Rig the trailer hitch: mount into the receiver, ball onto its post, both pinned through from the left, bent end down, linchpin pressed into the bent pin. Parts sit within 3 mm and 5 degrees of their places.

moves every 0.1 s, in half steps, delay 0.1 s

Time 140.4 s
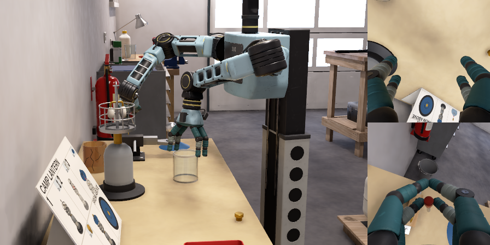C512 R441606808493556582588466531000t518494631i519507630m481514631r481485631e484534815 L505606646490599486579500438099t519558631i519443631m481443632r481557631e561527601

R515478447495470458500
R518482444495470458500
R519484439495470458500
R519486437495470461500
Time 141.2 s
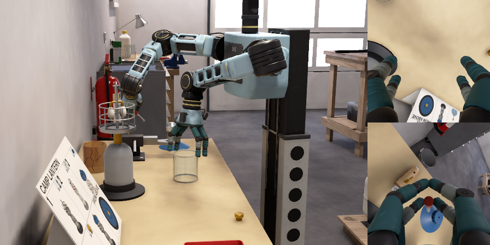C512 R446601789493563577551436557000t518494631i519507630m481514631r481485631e481530808 L505606646490599486579500438099t519558631i519443631m481443632r481557631e561527601

R527494428493466459500
R529496429493466459500
R530496430494466462500e488496457
R531498429494466462500e489492455
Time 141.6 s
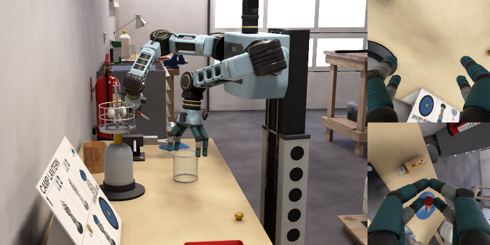C512 R450600778493567574525430566000t518494631i519507630m481514631r481485631e479530802 L505606646490599486579500438099t519558631i519443631m481443632r481557631e561527601

R531498426494466462500e488484444
R534500426494464462500e490482440
R537502426495464463500
R541506427494464465500
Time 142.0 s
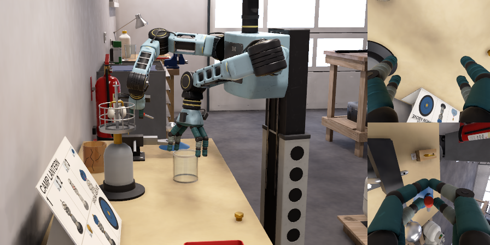C512 R454600766493570571498429570000t518494631i519507630m481514631r481485631e477528795 L505606646490599486579500438099t519558631i519443631m481443632r481557631e561527601

R544508430494464465500
R544510432492464464500e496502451
R546510437494462465500e499492451
R545512441494462465500e500490452
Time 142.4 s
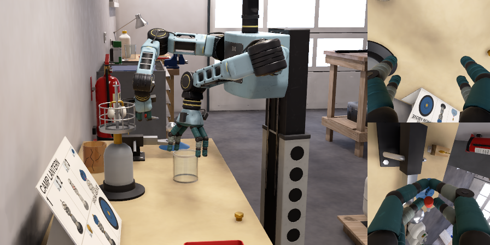C512 R461602755494574567471434569000t518494631i519507630m481514631r481485631e476528787 L505606646490599486579500438099t519558631i519443631m481443632r481557631e561527601

R544512445492462466500
R543512449492462466500
R544514451492462466500
R547518453494460468500
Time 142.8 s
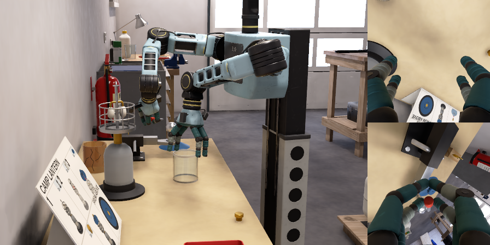C512 R467604746494577564446444563000t518494631i519507630m481514631r481485631e476527780 L505606646490599487579500438099t519558631i519443631m481443632r481557631e561527601

R547522456494460468500
R546524458494460468500
R543526466494460468500
R541528475494460468500
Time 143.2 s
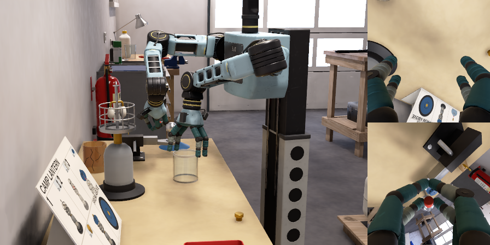C512 R474607738494580560425456550000t518494631i519507630m481514631r481485631e476529775 L505606646490599487579500438099t519558631i519443631m481443632r481557631e561527601

R539530486493458469500
R538532494493458469500
R537536501493458472500
R534538504493458472500
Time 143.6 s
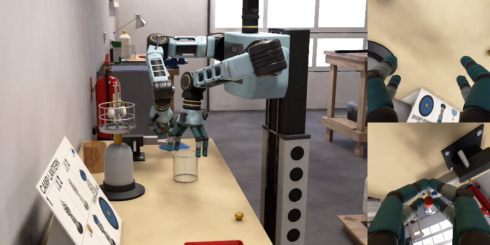C512 R480612736494582556410472533000t518494631i519507630m481514631r481485631e476533773 L505606646490599487579500438099t519558631i519443631m481443632r481557631e561527601

R534542507493458472500
R533546508493456472500
R532550510493456472500e499534516
R530550511494458473500
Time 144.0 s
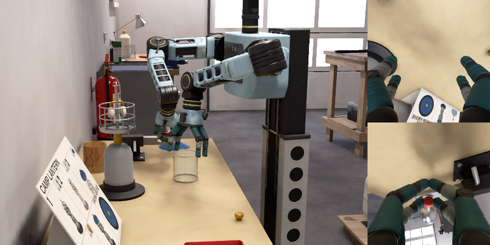C512 R485619736494585552402486511000t518494631i519507630m481514631r481485631e476536774 L505606646490599487579500438099t519558631i519443631m481443632r481557631e561527601

R526544510494464476500
R520538510496470483500
R513524506497480489500
hold
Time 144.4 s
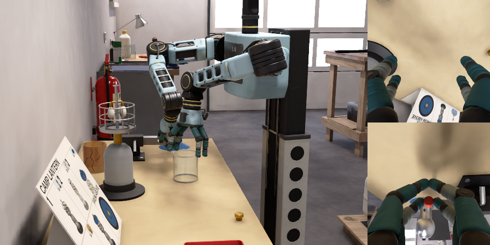C512 R489626737495587549400498492000t518494631i519507630m481514631r481485631e476541776 L505606646490599487579500438099t519558631i519443631m481443632r481557631e561528601

R503504503
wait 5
R502500504
hold
hold
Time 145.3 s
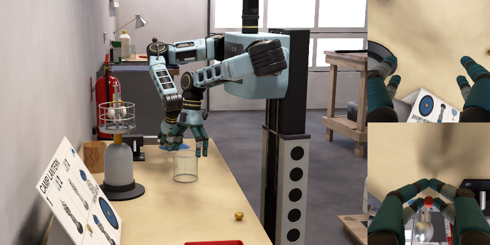C512 R489627738495587548401500489000t518494631i519507630m481514631r481485631e476542776 L505606646490599487579500438099t519558631i519443631m481443632r481557631e561528601

hold
hold
R504500504
R510500507503500500500
R515500511
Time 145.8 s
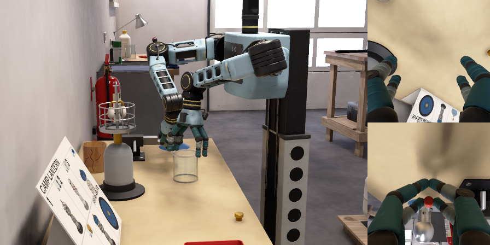C512 R490627738495587548401500489000t518494631i519507630m481514631r481485631e476542776 L505606646490599487579500438099t519558631i519443631m481443632r481557631e561528601

R516500515506500500500
R514500518506500500500t500501499
R510500519506500500500
R505500518504500501500
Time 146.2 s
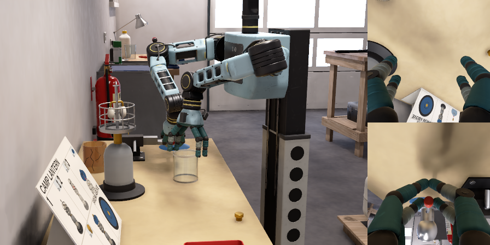C512 R492627740495586551401500489000t518494630i519507630m481514631r481485631e476542776 L505606646490599487579500438099t519558631i519443631m481443632r481557631e561528601

R502500515
hold
R502500507
hold
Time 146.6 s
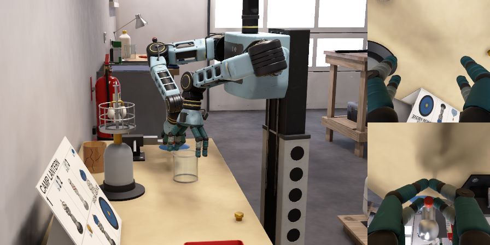C512 R492627742494585552401500489000t518493630i519507630m481514631r481485631e476542777 L505606646490599487579500438099t519558631i519443631m481443632r481557631e561528601

hold
Rt500502499
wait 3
R502500504
R502500507
R501500511
R499498513
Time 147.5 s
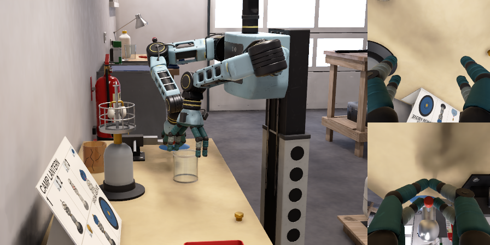C512 R492627742494585552401500489000t518494630i519507630m481514631r481485631e476542777 L505606646490599487579500438099t519558631i519443631m481443632r481557631e561528601

R499498513
R501498514
R502500513
R501500511
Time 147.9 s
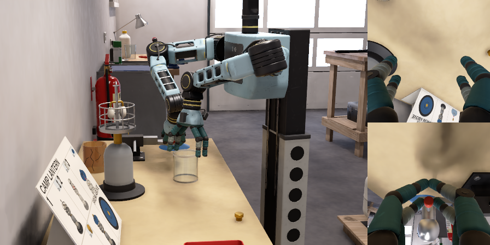C512 R492627744494585552401500489000t518494630i519507630m481514631r481485631e476541779 L505606646490599487579500438099t519558631i519443631m481443632r481557631e561528601

R500500508
hold
hold
hold
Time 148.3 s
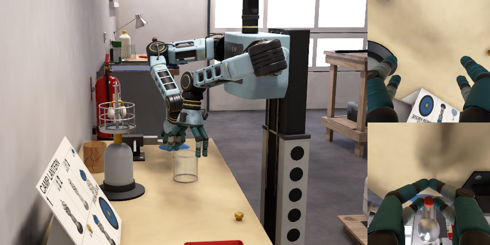C512 R492627745494585552401500489000t518494630i519507630m481514631r481485631e476541780 L505606646490599487579500438099t519558631i519443631m481443632r481557631e561528601

R502500504i500496499
R502500507
R501500511
R499500513
R499498516
R499498516
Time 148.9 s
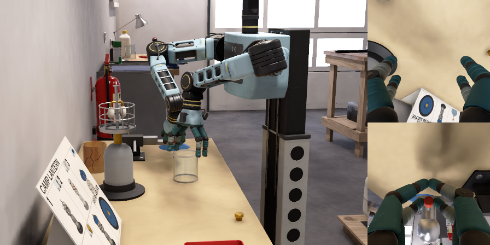C512 R492627746494585552401500489000t518493630i519506630m481514631r481485631e476541781 L505606646490599487579500438099t519558631i519443631m481443632r481557631e561528601

R499498516
R501500517
R501500517
R501500517
